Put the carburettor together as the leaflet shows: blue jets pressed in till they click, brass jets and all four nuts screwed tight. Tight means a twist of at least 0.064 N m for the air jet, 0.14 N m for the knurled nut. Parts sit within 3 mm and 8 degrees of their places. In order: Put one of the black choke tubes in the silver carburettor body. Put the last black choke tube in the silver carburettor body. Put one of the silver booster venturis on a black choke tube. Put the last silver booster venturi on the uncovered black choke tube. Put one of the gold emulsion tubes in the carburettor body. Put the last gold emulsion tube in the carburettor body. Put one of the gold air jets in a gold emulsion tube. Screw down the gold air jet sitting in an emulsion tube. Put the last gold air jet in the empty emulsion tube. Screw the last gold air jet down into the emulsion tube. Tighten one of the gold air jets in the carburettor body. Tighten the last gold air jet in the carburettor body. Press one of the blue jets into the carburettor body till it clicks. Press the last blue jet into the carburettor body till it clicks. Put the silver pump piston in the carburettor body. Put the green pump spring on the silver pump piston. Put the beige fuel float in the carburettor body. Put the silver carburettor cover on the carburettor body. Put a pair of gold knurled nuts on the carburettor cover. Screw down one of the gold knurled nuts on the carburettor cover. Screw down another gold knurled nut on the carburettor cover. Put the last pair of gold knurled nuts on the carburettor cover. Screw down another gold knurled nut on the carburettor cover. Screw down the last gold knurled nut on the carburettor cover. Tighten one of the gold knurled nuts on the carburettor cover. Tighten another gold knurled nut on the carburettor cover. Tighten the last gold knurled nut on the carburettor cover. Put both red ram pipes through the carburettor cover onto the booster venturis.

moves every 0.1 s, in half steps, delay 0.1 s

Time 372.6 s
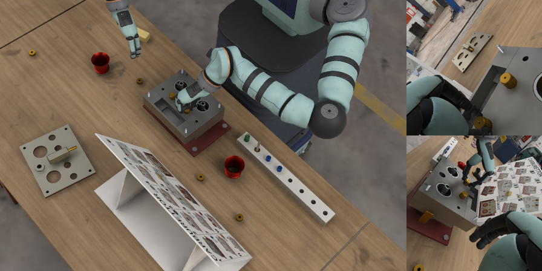C559 R472792494501600500539500408054t513506605i518573605m503572605e461762587 L513805451500600500591500542004t513473604i513450605m506462558e595757417

Lt498488497
Lt498487496i503513495
Lt498486496
Li504514495
Lt498485497
hold
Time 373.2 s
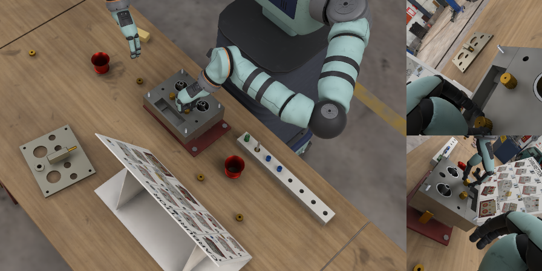C559 R472792494501600500539500408054t513506605i518573605m503572605e461762587 L513805451500600500591500543003t511472604i518451606m506462558e595757417

Lt499485497i500514496
Lt501488498i500511497
Lt498492498i501507498
Lt493497499i503501499
Lt489500498i504498499
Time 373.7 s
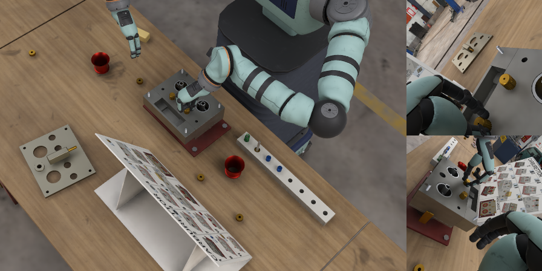C559 R472792494501600500539500408054t513506605i518573605m503572605e461762587 L513804452500600500591500542001t509472606i522453606m506462558e595757417

Lt492501498i502496500
Lt500504499i497494500
Lt507506500i492494501
Lt510506500i490495500
Lt499499500i501500500
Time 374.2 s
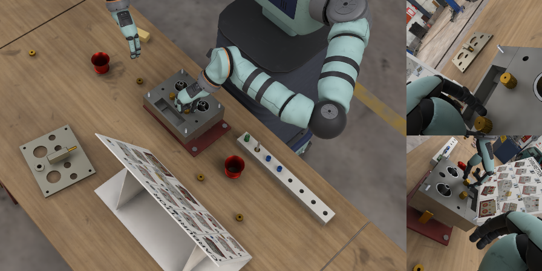C559 R472792494501600500539500408054t513506605i518573605m503572605e461762587 L513805451500600500591500542009t508476604i517446606m506462558e595757417

Lt503500500i498499500m500501503
Lt504500500i497499500m499501504
Lt506501500
Lt504503500i497497500m499500502
Lt501503500i498497500
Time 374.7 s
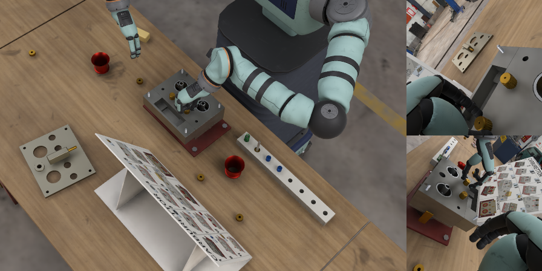C559 R472792494501600500539500408054t513506605i518573605m503572605e461762587 L513805451500600500591500542010t512477604i514445606m505463562e595757417

Lm500500501
L502498502
hold
L502498502
L502500502
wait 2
